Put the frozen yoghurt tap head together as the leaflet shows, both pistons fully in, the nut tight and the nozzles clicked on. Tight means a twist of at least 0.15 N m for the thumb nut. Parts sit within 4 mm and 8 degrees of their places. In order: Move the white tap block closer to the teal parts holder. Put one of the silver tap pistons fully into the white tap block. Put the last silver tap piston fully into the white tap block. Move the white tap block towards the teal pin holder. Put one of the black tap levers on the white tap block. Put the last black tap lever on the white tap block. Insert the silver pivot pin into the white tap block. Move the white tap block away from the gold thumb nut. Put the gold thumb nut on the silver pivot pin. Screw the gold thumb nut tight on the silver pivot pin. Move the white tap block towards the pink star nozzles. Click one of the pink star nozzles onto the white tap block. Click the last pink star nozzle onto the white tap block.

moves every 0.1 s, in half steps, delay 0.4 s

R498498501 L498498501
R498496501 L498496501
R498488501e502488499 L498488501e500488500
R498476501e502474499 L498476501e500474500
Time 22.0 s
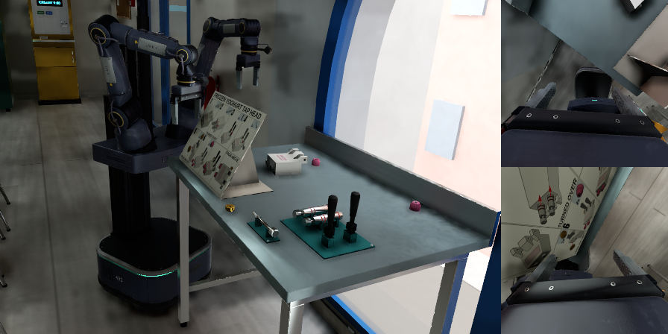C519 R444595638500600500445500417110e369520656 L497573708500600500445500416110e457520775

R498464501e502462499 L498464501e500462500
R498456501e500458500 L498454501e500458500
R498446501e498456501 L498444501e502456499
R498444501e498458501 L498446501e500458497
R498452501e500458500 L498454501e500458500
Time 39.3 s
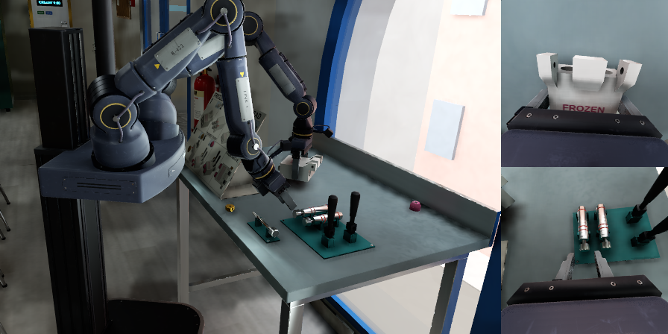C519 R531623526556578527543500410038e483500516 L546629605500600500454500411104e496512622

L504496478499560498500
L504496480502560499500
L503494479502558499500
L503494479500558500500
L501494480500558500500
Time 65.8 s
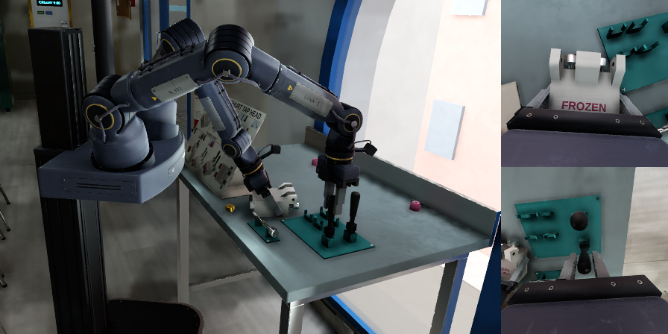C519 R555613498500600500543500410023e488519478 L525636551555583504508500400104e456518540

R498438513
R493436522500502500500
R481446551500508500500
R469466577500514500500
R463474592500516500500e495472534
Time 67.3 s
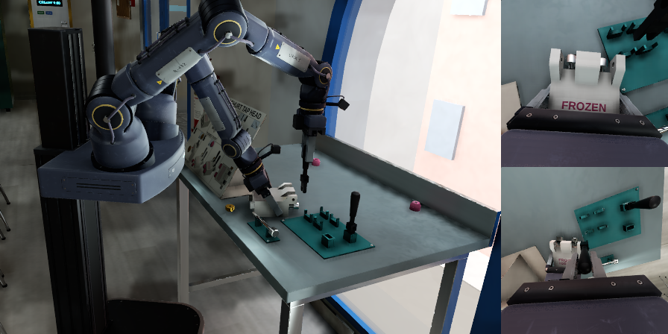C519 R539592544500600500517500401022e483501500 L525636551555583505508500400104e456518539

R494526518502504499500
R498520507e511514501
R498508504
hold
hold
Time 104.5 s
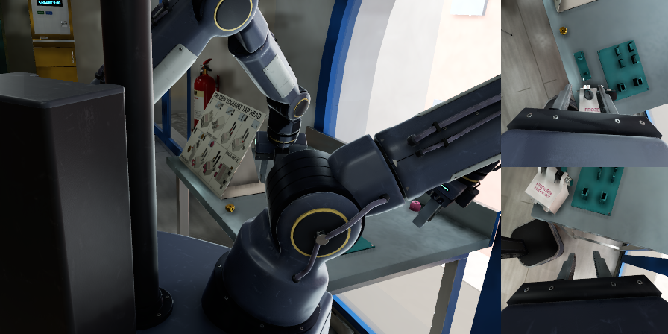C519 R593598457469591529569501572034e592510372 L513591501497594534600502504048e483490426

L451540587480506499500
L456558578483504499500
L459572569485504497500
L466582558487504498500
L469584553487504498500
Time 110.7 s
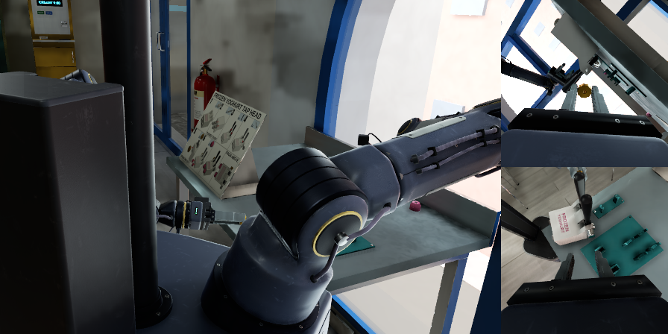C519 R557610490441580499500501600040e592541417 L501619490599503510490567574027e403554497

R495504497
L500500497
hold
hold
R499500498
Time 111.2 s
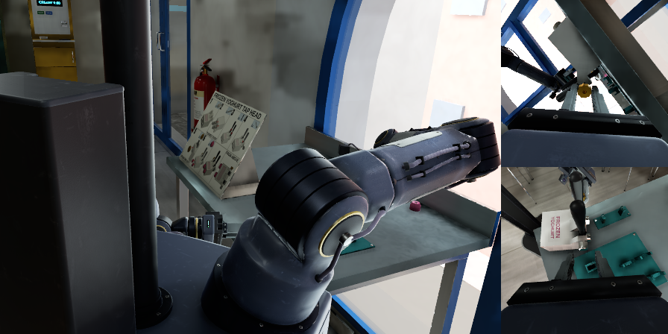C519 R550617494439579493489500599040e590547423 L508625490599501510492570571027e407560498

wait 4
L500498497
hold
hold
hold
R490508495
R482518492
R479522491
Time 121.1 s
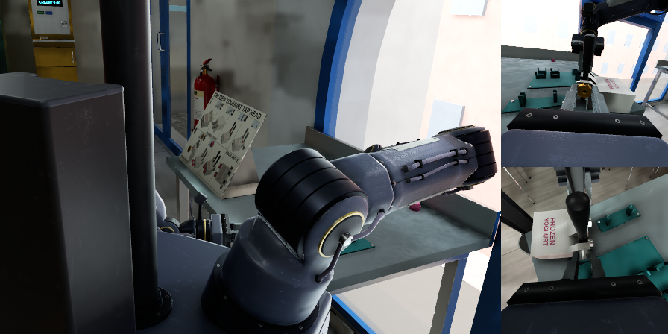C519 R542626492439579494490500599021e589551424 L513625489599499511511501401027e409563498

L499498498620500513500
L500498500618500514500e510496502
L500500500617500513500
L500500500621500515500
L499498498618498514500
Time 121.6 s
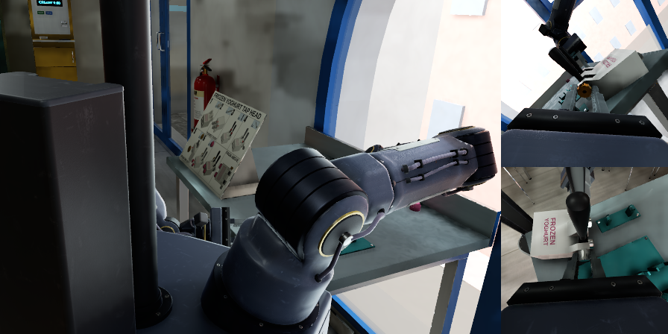C519 R542626492438579494490500600021e589551423 L513625490599499511506587451027e410563498

L499498498615498514500
L500498500618498514500
L500500500617498513500
L500500500621498515500e507496502
L499500498618498514500
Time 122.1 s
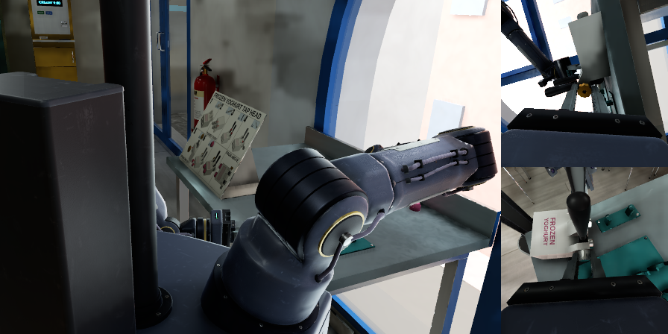C519 R543626492438579494490500599021e589551424 L513625490599500511494583556027e411562498

L499498498617498513500
L500500500621498515500
L500500500618498514500
L500498500617500513500
L499498498617500513500e514490504
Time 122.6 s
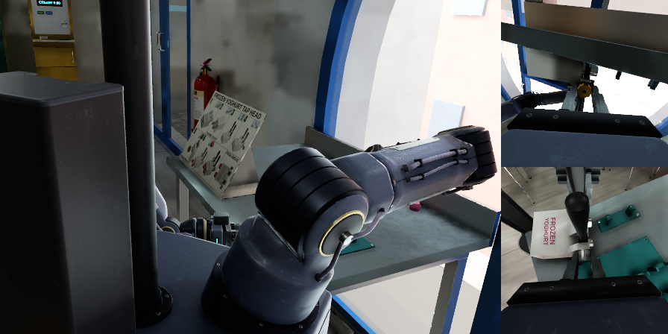C519 R543626492439579494490500599021e589551424 L513625490599500511489488599027e412562498

L499498498618498514500
L499498498618498514500
L499498498618500514500
L499498498618500514500
L499498498618500514500
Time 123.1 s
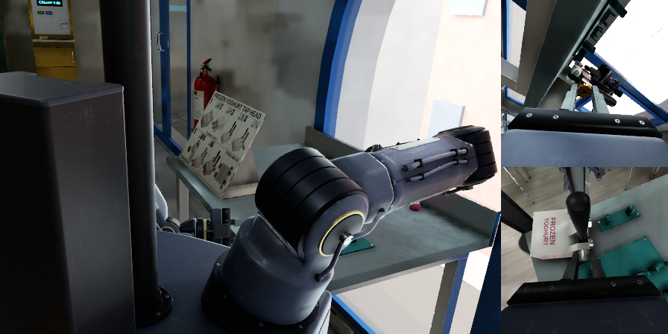C519 R543626492439579494490500599021e589551424 L513625489599500511497403523027e414560499

L499498498615500514500
L499500498579498509500
L499500498532498504500
hold
hold
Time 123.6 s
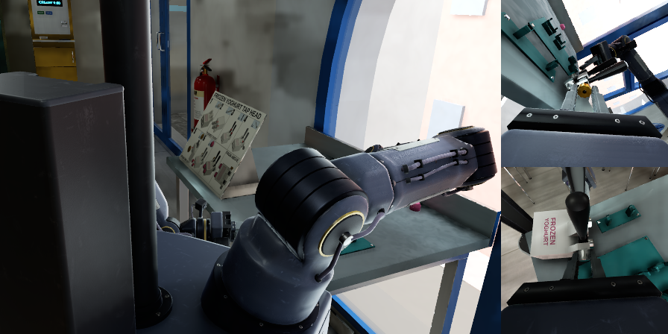C519 R542626492438578494490500599021e589551424 L513625489599500511508435424027e415559499

L499498498498500501500
L499498498498500501514
L499498498500500500508
hold
hold
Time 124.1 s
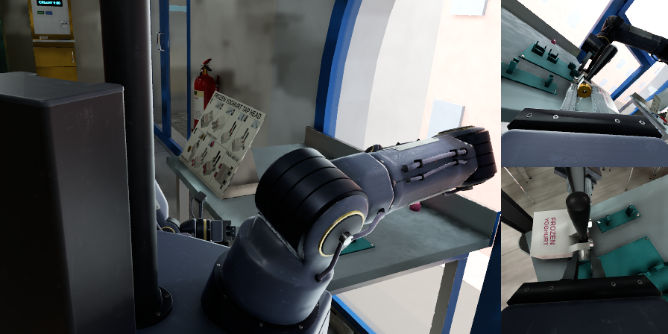C519 R542626492439579493490500599021e589551424 L513625489599499511509447416027e416559499

hold
hold
L499500498475500498500
L499500498427500492500
L499498498395500488500
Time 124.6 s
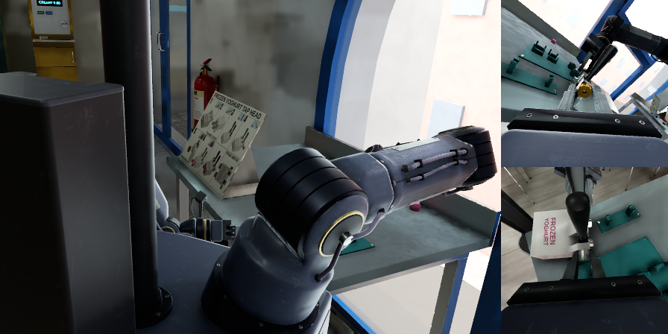C519 R543626492439579494490500599021e589551424 L513625489599499511509447416035e416559499

L500498497382500486500
L500498497383500487500
L500500497383500487500
L500498500383500487500
L500498500385500486500
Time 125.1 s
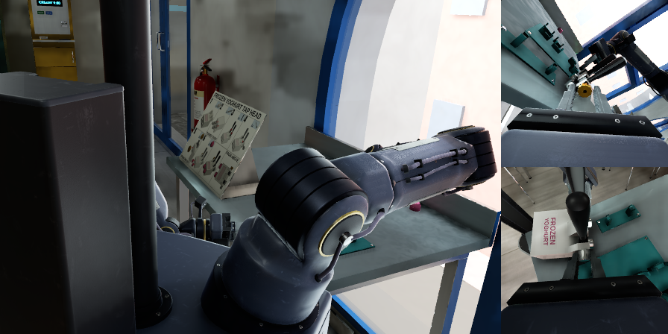C519 R543626492439579493490500599021e589551424 L513625489599500511503405469035e414560499

L497498500385500486500e500500500
L499498498385500486500
L500498497383500487500
L500498497382500486500
L499498498383500484500
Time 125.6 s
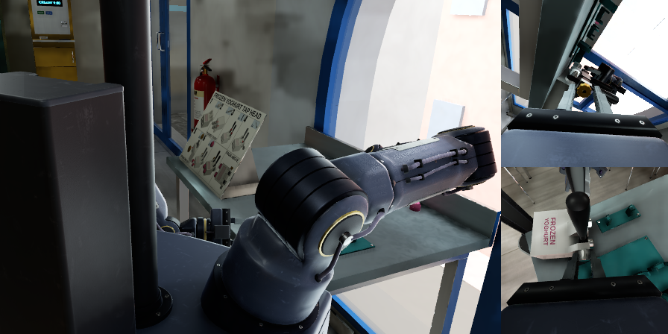C519 R543626492439579494490500599021e589551424 L513625490599500511492429570035e412561499

L499500498382500486500
L499500498380500487500
L499498498383500487500
L499498498383500487500
L499498498382500486500e500500500
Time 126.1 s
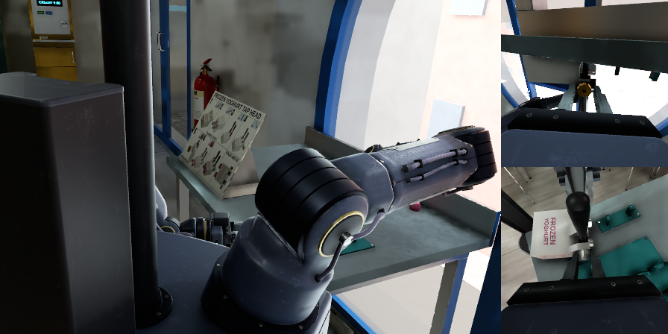C519 R543626492439579494490500599021e589551424 L513625490599500511490531595035e411562498

L500498497382500486500
L500498497382500486500
L500498497382500486500
L500498497383500487500
L500498500383502487500
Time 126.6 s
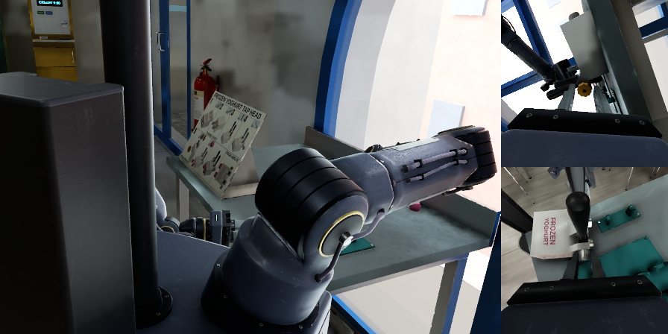C519 R543626492439579494490500599021e589551424 L513625490599500511499599515035e410562498

L500498500380500487500
L499500498380500487500
L497500497382500486500
L499500498409500489483
L499498498454500495500
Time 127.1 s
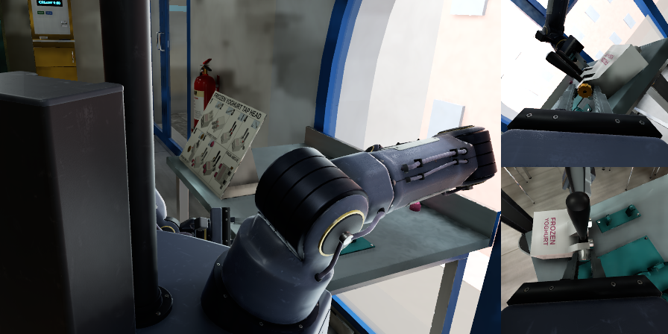C519 R543626492439579493490500599021e589551424 L513625490599500511509559419035e409563498

hold
hold
hold
hold
L500498500525500502500e508494503
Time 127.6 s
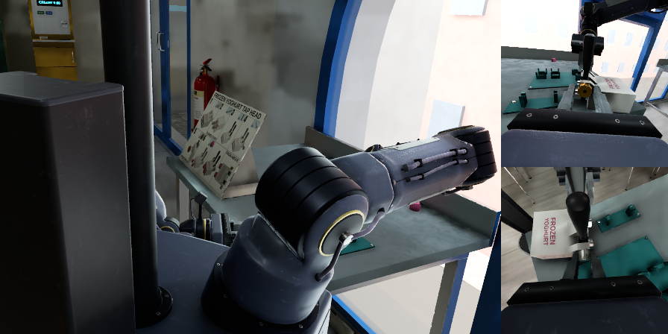C519 R543626492439579494490500599021e589551424 L513625489599500511511498401035e409563498

L500498500573500508500
L500498500608500512500
L499500498617500513500
L499500498620500513500
L499498498618500514500
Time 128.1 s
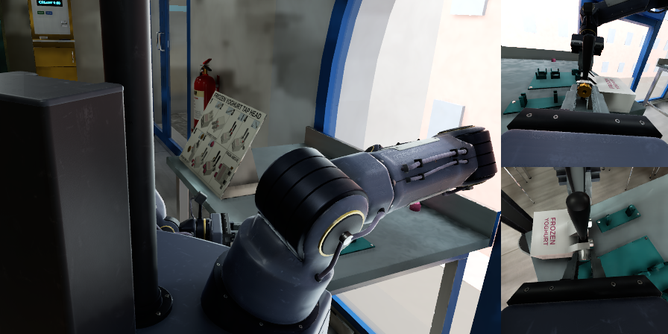C519 R543626492439579494490500599021e589551423 L513625489599500511511512401027e410562498

L499498498618500514500
L499498498620500513500
L499498498617500513500
L499498498618498514500
L499498498617498513500e510496502
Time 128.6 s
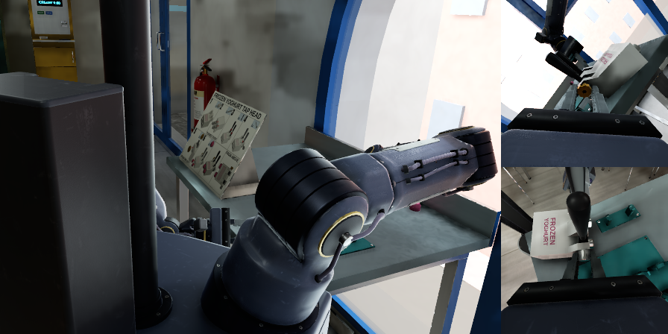C519 R543626492438578494490500600021e589551423 L513625490599500511504594465027e410562498

L500498500618500514500
L500498500618500514500
L499500498617498513500
L499500498617498513500
L500498500620498513500
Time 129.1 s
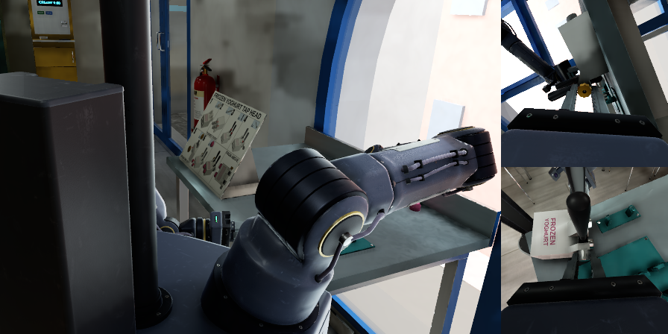C519 R542626492438578494490500599021e589551424 L513625490599500511493573568027e411561498

L500498500620500513500
L498498501620500513500
L500498500620498513500
L500498500620498513500
L500498500617498513500e511492504
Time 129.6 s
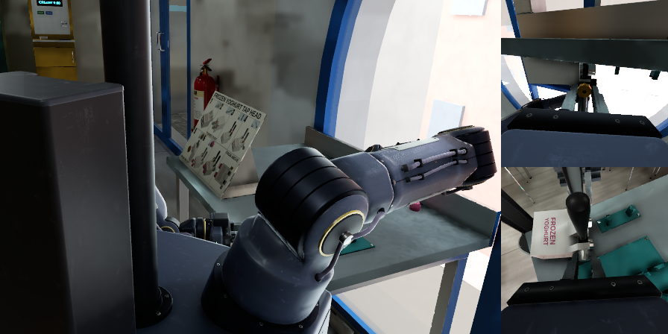C519 R543626492439579493489500599021e589551424 L513625490599500510490463592027e412561499

L500498500620500513500
L499498498618500514500
L499498498618500514500
L499500498620498513500
L500500500617498513500
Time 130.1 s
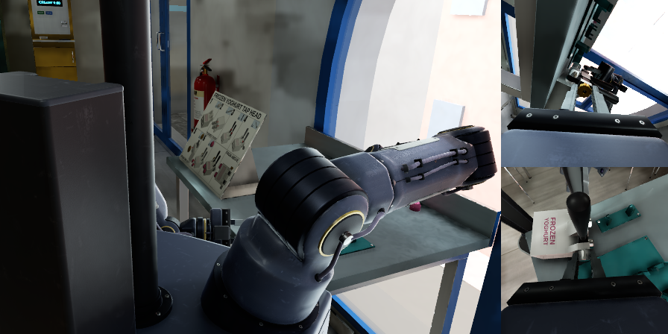C519 R543626492439579494490500599021e589551424 L513625489599500511499400508027e414560499

L500500500593498512500
L500500500546500508500
hold
hold
L499500498500498500514
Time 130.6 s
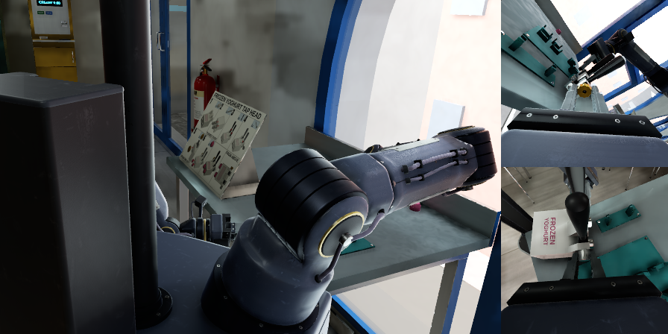C519 R543626492439579494490500599021e589551424 L513625489599499511508437423027e415559499

L499500498500498500508
hold
hold
hold
hold
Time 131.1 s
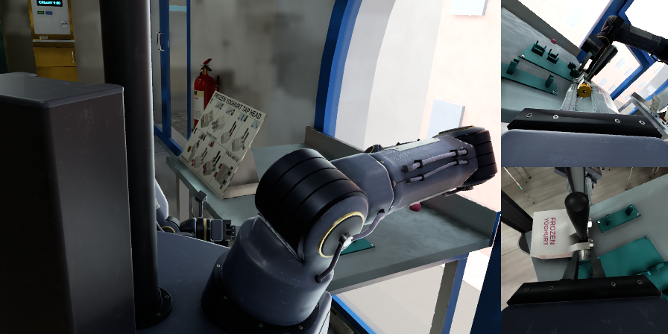C519 R543626492439579494490500599021e589551424 L513625489599499511509447416027e415559499

L500496497492500499500
L500498497451500495500
L499498498409500489500
L499498498388500486500
L500498497383500487500
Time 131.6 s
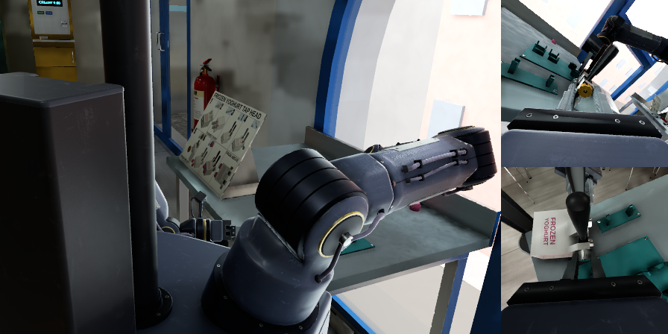C519 R543626492439579493490500599021e589551424 L513625489599500511509445417035e415559499

L499498496382502486500
L499498498383500487500
L499498498380500487500
L499498498382500486500e500500500
L499498498382500486500
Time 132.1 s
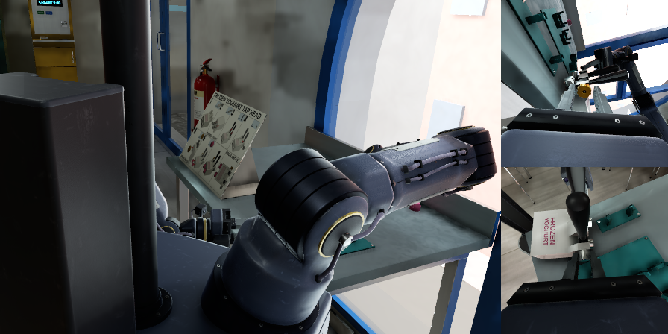C519 R543626492439579493490500599021e589551424 L513625489599500511501401489035e413560499

L499498498382500486500
L499500498383500487500
L499500498380500487500
L500498500382500486500
L502498499385500486500
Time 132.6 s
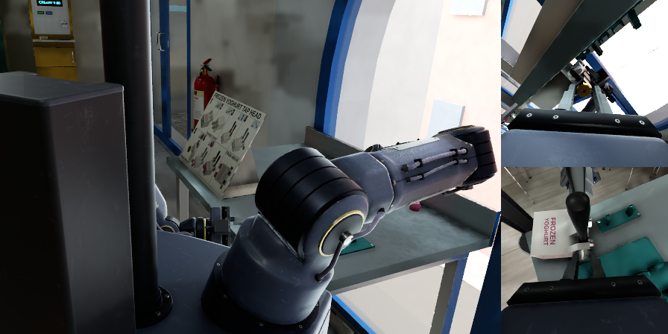C519 R543626492439579493490500599021e589551424 L513624490599500511490455589035e412561499

L500498497380500487500
L500498497382500486500
L499498498382500486500
L499498498383500487500
L499498498383500487500
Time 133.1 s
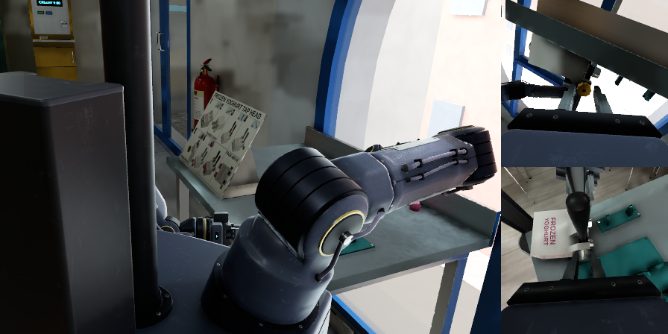C519 R543626492439579493490500599021e589551424 L513625490599500511491550586035e411562498

L500500497380500487500
L502500499380500487500
L500498500380500487500
L499498498380500487500e503500500
L499498498383500487500
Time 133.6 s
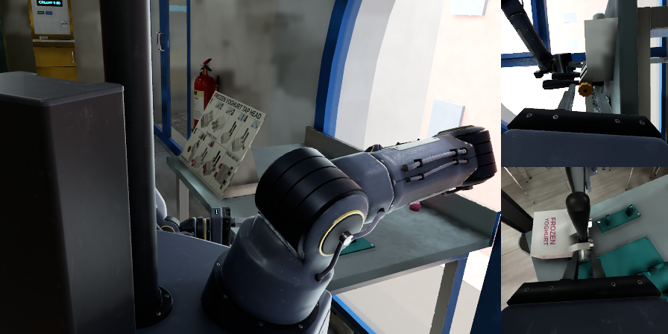C519 R543626492439579493490500599021e589551424 L513625490599500511502598483035e409562498

L499500498385500486500
L497500497393500486483
L497500497430500492500
hold
hold
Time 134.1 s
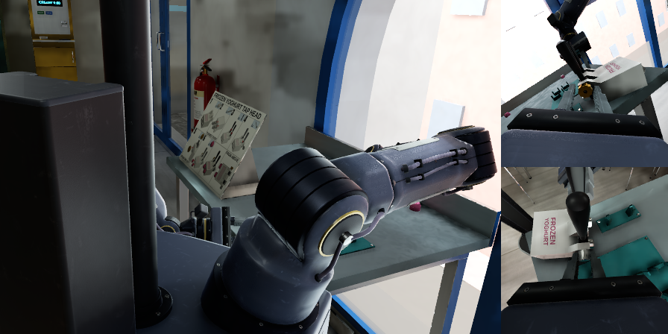C519 R543626492439579493490500599021e589551424 L513625490599500511510539409035e409563498

L500498497500500500500
L500498500
L500498500508500501500
L500498500549500505500
L500498497593500510500
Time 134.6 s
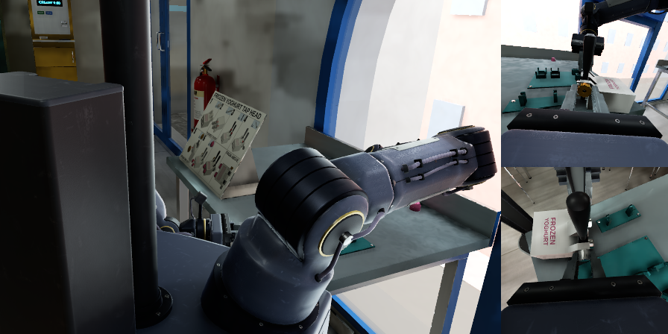C519 R543626492439579494490500599021e589551424 L513625489599500511511498401027e409563498

L500498497614500513500e510498502
L500498497617500513500
L500498500620500513500
L500498500618500514500
L502498499618500514500
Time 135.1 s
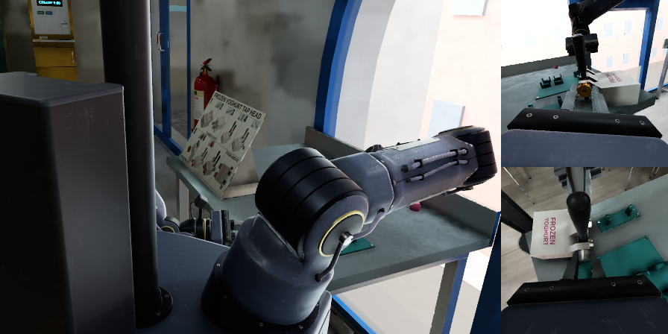C519 R543626492439579494490500599021e589551424 L513625489599500511510552415027e409563498

L502498499618500514500
L502498499618500514500
L502498499617498513500e510498502
L500498500617498513500
L500498500620500513500
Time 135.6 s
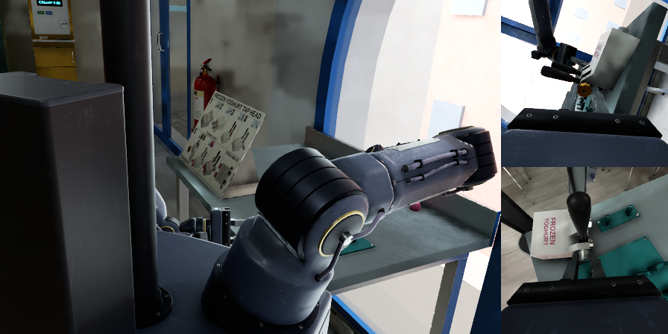C519 R543626492438578494490500599021e589551423 L513625490599500510501600498027e410562498

L500498500618500514500
L500498500618498514500
L500498500620498513500
L500498500617498513500
L500498500617498513500
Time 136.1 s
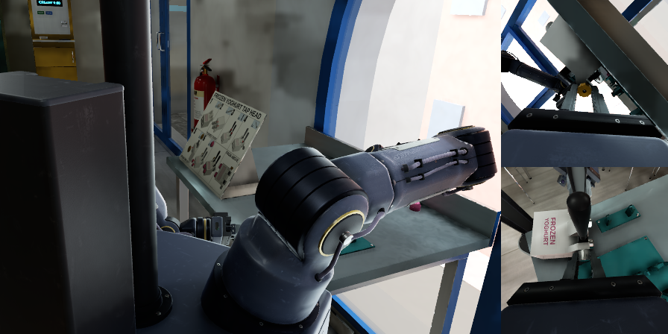C519 R543626492438579494490500599021e589551424 L513625490599500510491548587027e411561498

L502498499617500513500
L500498500618500514500e513494502
L502498499620500513500
L500498500617500513500
L499498498617500513500
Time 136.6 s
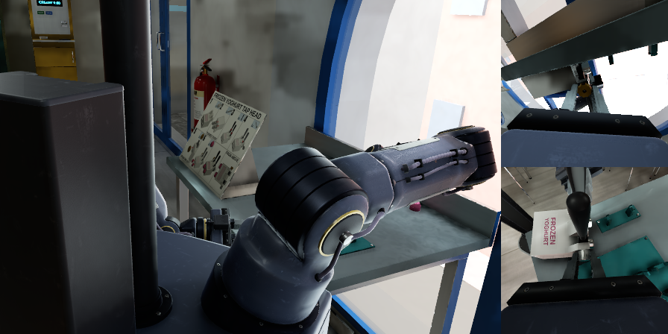C519 R543626492439579493490500599021e589551424 L513624489599500511491443582027e412561499

L499498498618498514500
L502498499620498513500
L502500499618500514500e515496503
L502500499610500514500
L500500500569498509500
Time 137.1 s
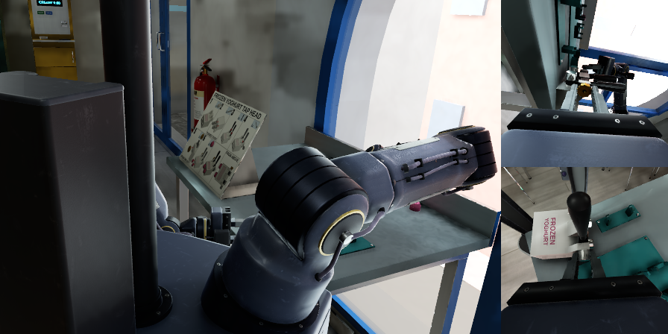C519 R543626492438579494490500599021e589551424 L513624489599500511501401486027e413560499

L500500500527498503500
hold
hold
L500498500498500501514
L500498500498500501508
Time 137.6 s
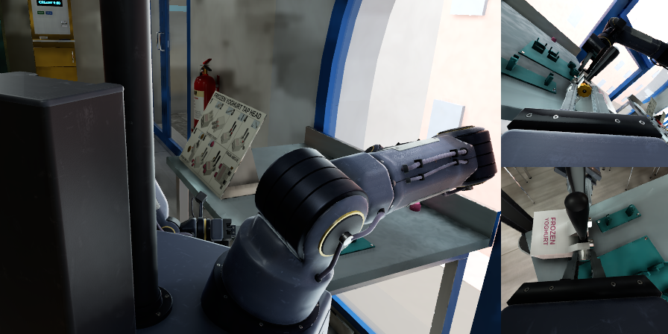C519 R543626492439579494490500599021e589551424 L513625489599499511509447416027e415559499

hold
hold
L500500497492498499500
L499498496452500494500
L499498496409500489500
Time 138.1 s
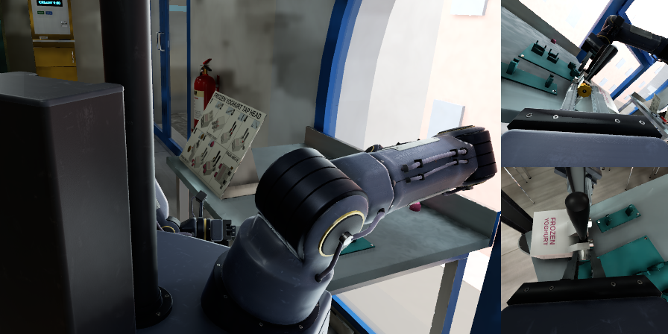C519 R543626492439579493490500599021e589551424 L513625489599500511509447416036e415559499

L499498498389500488500
L499498498383500487500
L499500498385500486500
L499500498385500486500
L499500498382500486500
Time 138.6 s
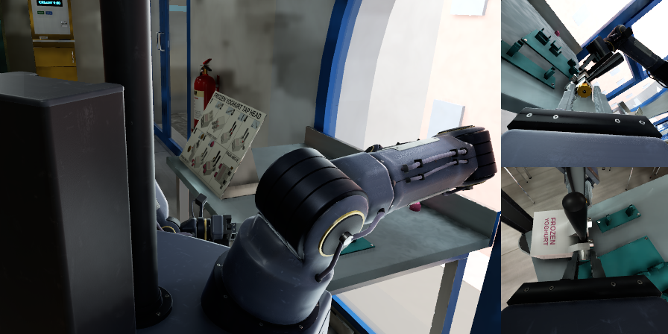C519 R543626492439579493490500599021e589551424 L513625489599500511506415448035e414560499

L499498498383500487500
L499498498383500487500e500498500
L499498498383500487500
L500498500383500484500
L500498500382500486500
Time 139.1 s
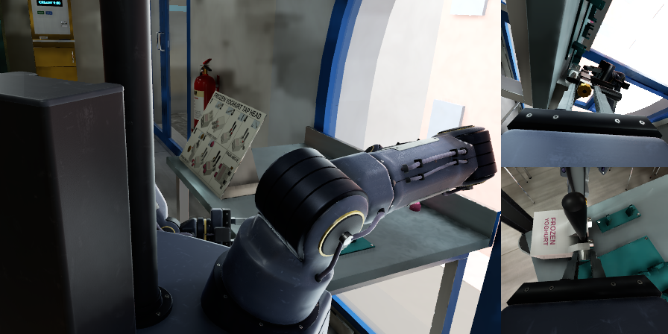C519 R543626492439579493490500599021e589551424 L513625489599500511493420560035e412561499

L500498497383500487500
L500498497382500486500
L499498498382500486500
L499498498385500486500
L499498498382500486500
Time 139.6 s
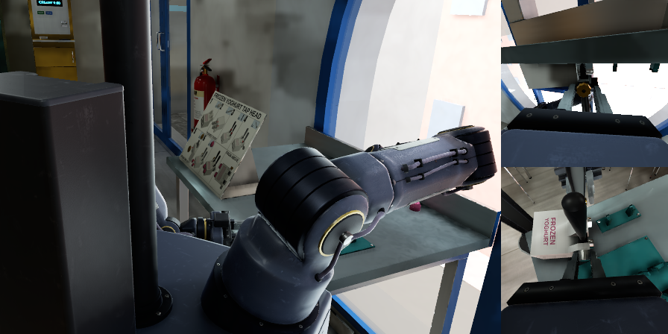C519 R543626492439579493490500599021e589551424 L513625490599500511489517598035e411561498

L500498497383500487500
L500498497385500489500
L500498497383500487500e504496502
L499500498385500486500
L499500498383500487500
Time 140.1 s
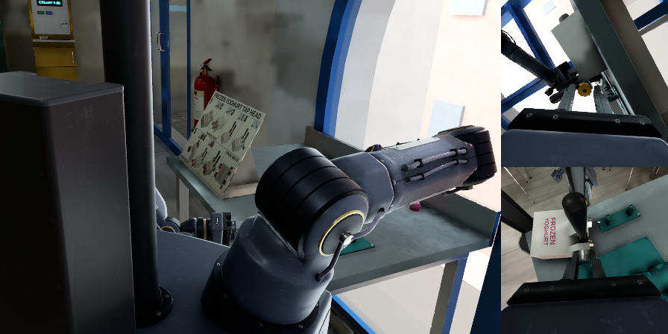C519 R543626492439579493490500599021e589551424 L513625490599500511496591540035e410562498

L500498500383500487500
L500498500393500486483
L499498498433500492500
L499498498476500497500
hold
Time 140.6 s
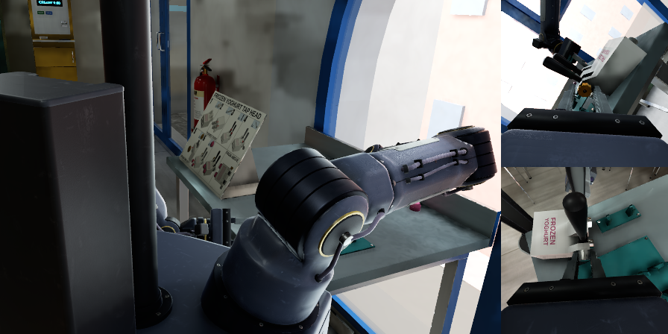C519 R543626492439579493490500599021e589551424 L513625490599500511507578437035e410562498

hold
hold
L499498498508500501500
L499498498546500505500
L499498498590500509500
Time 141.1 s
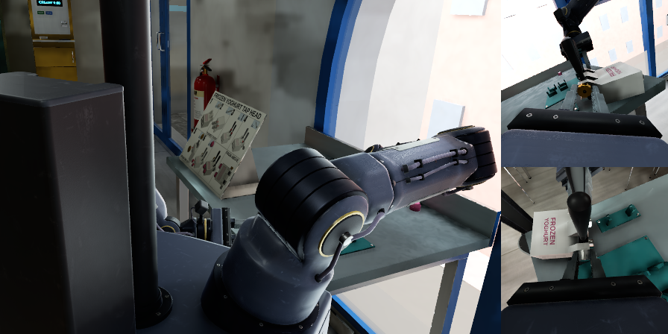C519 R543626492439579494490500599021e589551424 L513625490599500511510546412027e409563498

L502498499608500512500
L502500499614500513500e510498502
L502500499611500512500
L500500500611498512500
L500498500614498513500
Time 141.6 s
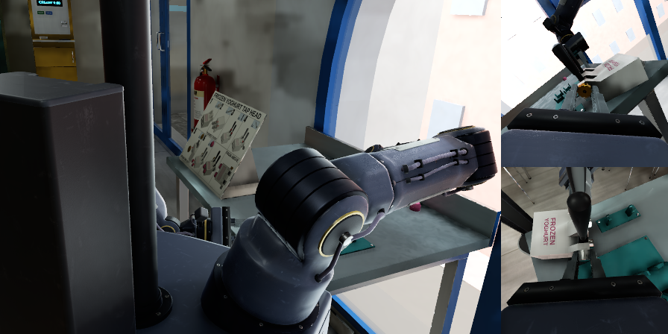C519 R543626492438579494490500600021e589551423 L513625490599500511506586449027e409563498

L500498500615498514500
L499498498612498514500
L499498498615500514500
L500498500610500514500e511490504
L500498500608498512500
